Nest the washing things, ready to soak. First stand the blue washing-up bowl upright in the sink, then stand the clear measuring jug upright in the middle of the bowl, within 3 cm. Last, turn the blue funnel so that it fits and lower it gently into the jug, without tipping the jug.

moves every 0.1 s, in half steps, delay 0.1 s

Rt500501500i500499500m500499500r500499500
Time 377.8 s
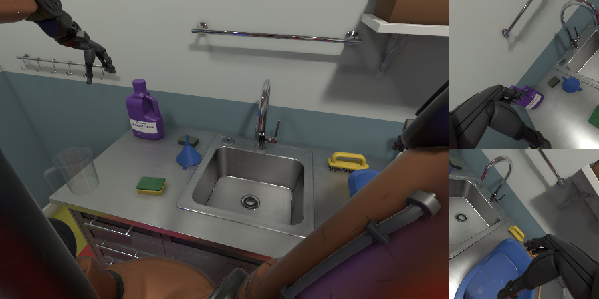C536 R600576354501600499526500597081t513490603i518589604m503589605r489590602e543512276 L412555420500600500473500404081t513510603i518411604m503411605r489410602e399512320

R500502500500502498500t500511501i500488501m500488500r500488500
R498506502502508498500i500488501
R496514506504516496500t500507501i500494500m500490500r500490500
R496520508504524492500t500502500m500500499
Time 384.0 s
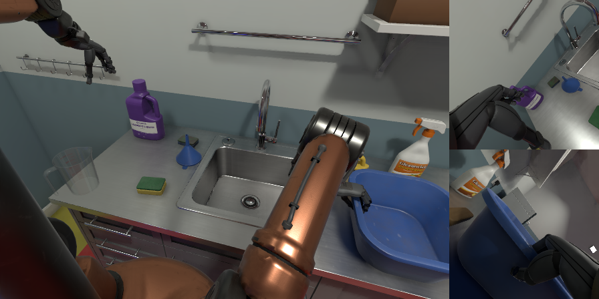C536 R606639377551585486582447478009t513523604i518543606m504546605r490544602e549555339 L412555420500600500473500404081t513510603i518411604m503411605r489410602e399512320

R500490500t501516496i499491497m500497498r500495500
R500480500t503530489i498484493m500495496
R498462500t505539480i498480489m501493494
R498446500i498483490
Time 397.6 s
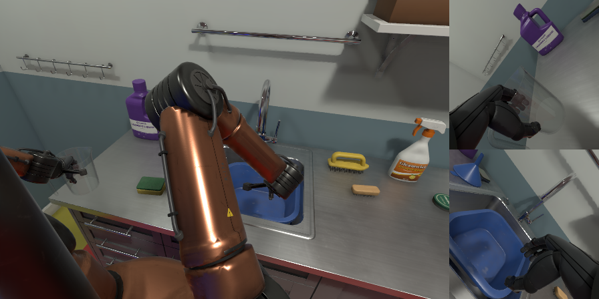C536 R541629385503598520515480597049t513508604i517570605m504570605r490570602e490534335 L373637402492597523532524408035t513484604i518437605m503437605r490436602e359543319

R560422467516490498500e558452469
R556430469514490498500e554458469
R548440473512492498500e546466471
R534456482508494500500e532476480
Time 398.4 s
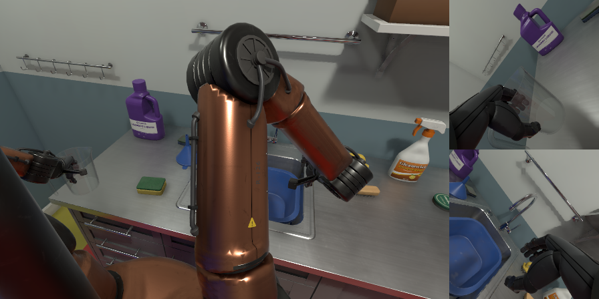C536 R558608376502594534505466594049t513508604i517570605m504570605r490570602e504523327 L374636402492597523532524408035t513484604i518437605m503437605r490436602e359543320

hold
Lt500495500i500504500m500505500r500505500
hold
Lt500495500i500504500m500505500r500505500
Lt500496500i500504500m500505500r500505500
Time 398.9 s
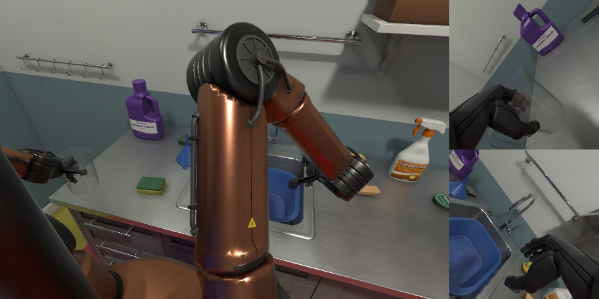C536 R558608376502594534505466594049t513508604i517570605m504570605r490570602e504523327 L374636402492597523532524408027t513480604i518440605m504441605r490440602e359543319

Lt500496500i500504500m500505500r500505500
Lt500496500i500504500m500505500r500505500
Lt500496500i500504500m500505500r500505500
Lt500496500i500504500m500505500r500505500
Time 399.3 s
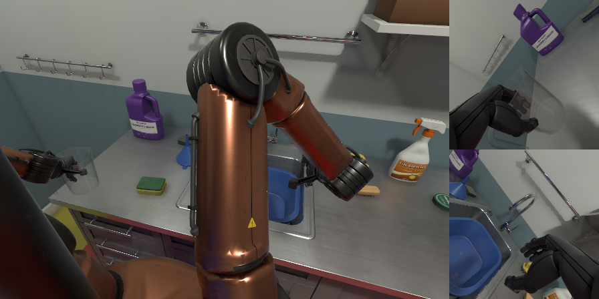C536 R558608376502594534505466594049t513508604i517570605m504570605r490570602e504523327 L374636401492597523532524408018t513476604i518445605m504447605r490446602e359543319

Lt500496500i500504500m500505500r500505500
Lt500496500i500504500m500505500r500505500
Lt499496500i500504500m500505500r500505500
Lt499496500i500505500m500505500r500501500
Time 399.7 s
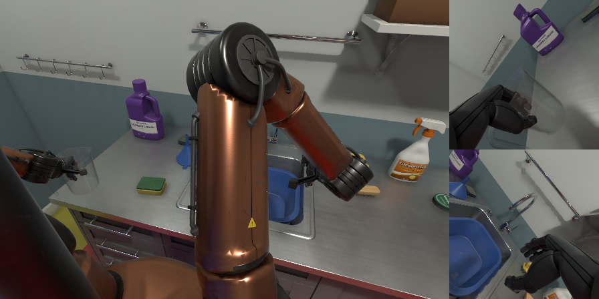C536 R558608376502594534505466594049t513508604i517570605m504570605r490570602e504523327 L374636402492597523532524408008t513471604i518450605m504453605r490452603e359543320

Lt500495500i500505500m500505500
Lt500501500i500505500m500503500
L500498500i500505500m500501500
L500488500t501485494i500507497m500505497r500503499
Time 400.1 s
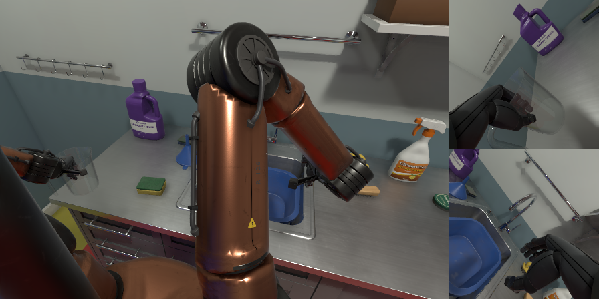C536 R558608376502594534505466594049t513508604i517570605m504570605r490570602e504523327 L374636401492597523532524408002t513470605i518455606m503457606r490452603e359543319

L500474500t503471487i499513493m501509495r500505498e508484486
L500456500t505462478i498518489m501512493r501506497e514472478
L500446498t505465479i498519488r501506498e528454480
L500450500i497520488r501505498
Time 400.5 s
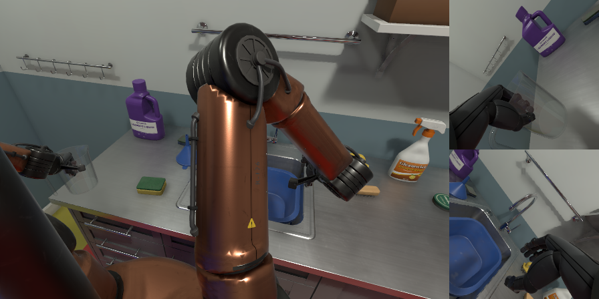C536 R558608376502594534505466594049t513508604i517570605m504570605r490570602e504523327 L373630402492597523532524408000t514466604i518456605m504458605r490454602e363536316

L502466500t504467480i498521488m501512493
L500482500
hold
hold
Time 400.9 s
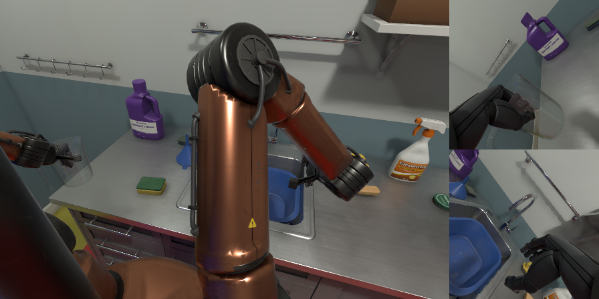C536 R558608376502594534505466594049t513508604i517570605m504570605r490570602e504523327 L374624401492597522532524408000t514465604i517455605m502459605r490456601e366532315

hold
L514498500502504500500
L532498502502506500500
L554496503500508502500
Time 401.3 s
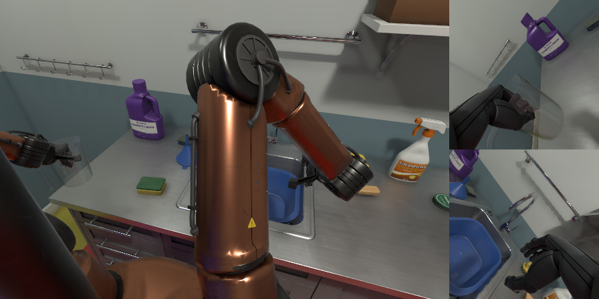C536 R558608376502594534505466594049t513508604i517570605m504570605r490570602e504523327 L375624401493597523530524408000t514465604i517455605m502459605r490456601e366532315

L576494505500512502500t502468480i499522487r500501500
L594496505500516500500
L604496505500518500500
L608496507500518500500
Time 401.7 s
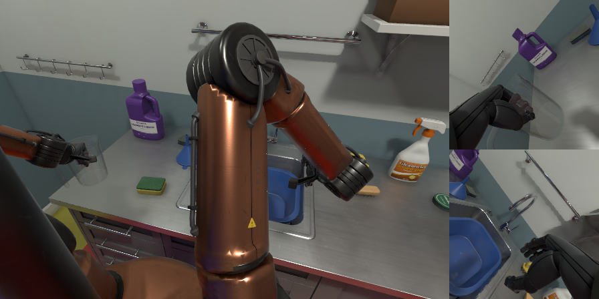C536 R558608376502594534505466594049t513508604i517570605m504570605r490570602e504523327 L393623402495597524521524405000t514465604i517455605m502459605r490456601e367533322

L608496507500516500500m502511493r500503499e515510552
L608494505500518500500e519512554
L608494505500518500500e519518556
L606496505500518500500e521522562
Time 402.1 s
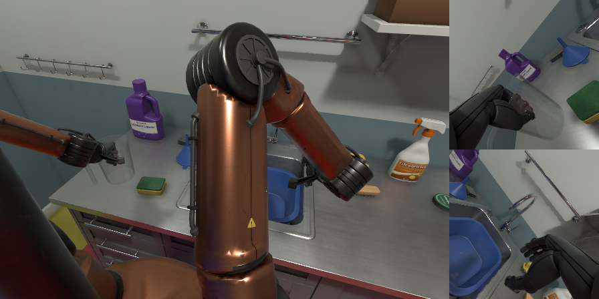C536 R558608376502594534505466594049t513508604i517570605m504570605r490570602e504523327 L416622403498597524508524403000t514465604i517455605m504459605r490456601e371536333

L608496507500518500500
L608494507500518498500
L608496507500518498500
L606498507502518500500
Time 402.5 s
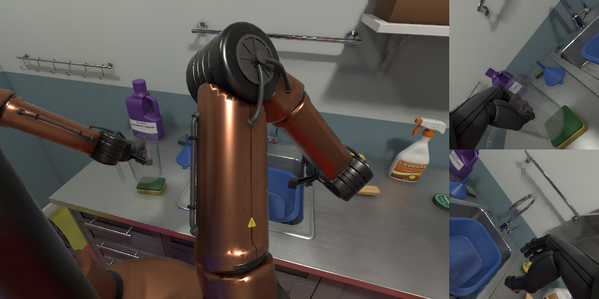C536 R558608376502594534505466594049t513508604i517570605m504570605r490570602e504523327 L440622405501597524496524403000t514465604i517455605m504459605r490457601e378542348

L606500509502520500500
L606502511500520500500t501468480
L606504515500520500500
L606504515500520500500
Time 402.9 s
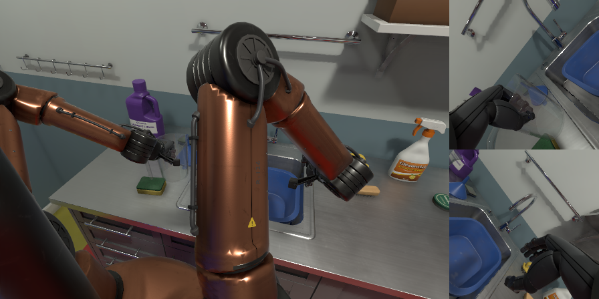C536 R558608376502594534505466594049t513508604i517570605m504570605r490570602e504523327 L463622407504597524482524405000t514465604i517455605m504459605r490457601e389549361

L606506513500520500500
L606506513502522500500
L606506515502522500500
L604508515502518498500
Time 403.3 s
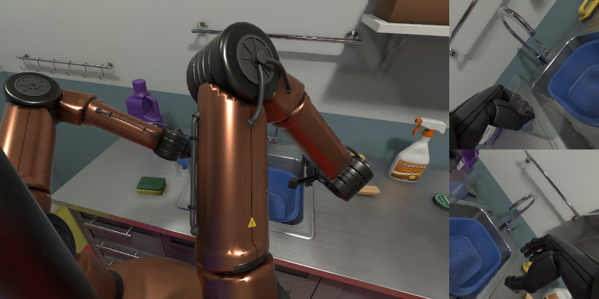C536 R558608376502594534505466594049t513508604i517570605m504570605r490570602e504523327 L486624410508597523467524409000t514465604i517455605m504459605r490457601e405555371

L602514511500516498500
L600524505500514500500
L594534501502510500500t500468481
L582542499
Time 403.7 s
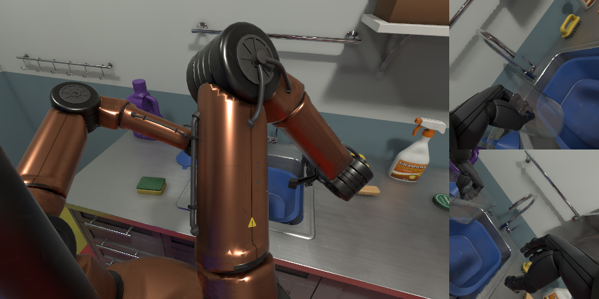C536 R558608376502594534505466594049t513508604i517570605m504570605r490570602e504523327 L509629411510597521457524413000t514465604i517455605m504459605r490457602e422564376

L570542497
L550534495
L532520496
L514508498e512518502
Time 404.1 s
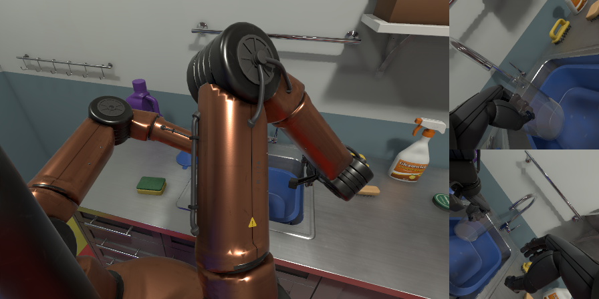C536 R558608376502594534505466594049t513508604i517570605m504570605r490570602e504523327 L522637411511597522456524414000t514465604i517455605m504459605r490457602e433571377

hold
hold
hold
hold
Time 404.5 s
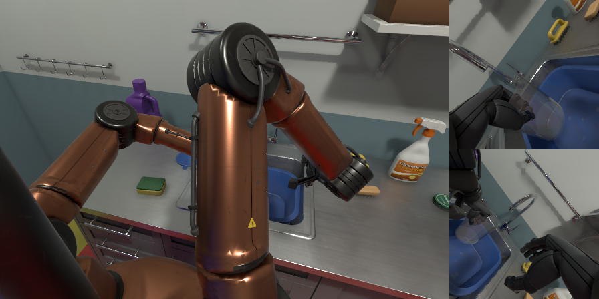C536 R558608376502594534505466594049t513508604i517570605m504570605r490570602e504523327 L524638411511597522456524414000t514465604i517455605m504459605r490457602e433572377

hold
L504512500t499468481
L510528500
L520552500
L528570500
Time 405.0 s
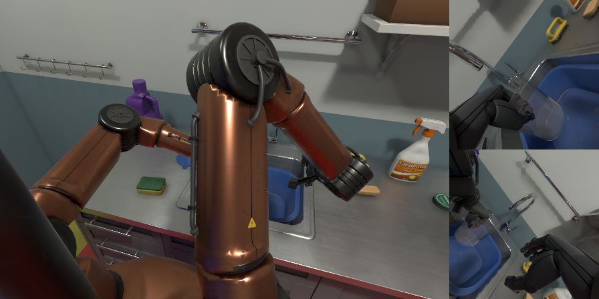C536 R558608376502594534505466594049t513508604i517570605m504570605r490570602e504523327 L526644411511597522456524414000t513465604i517455605m504459605r490457602e437577378

L530584498
L526588498
L518586500
L512578500
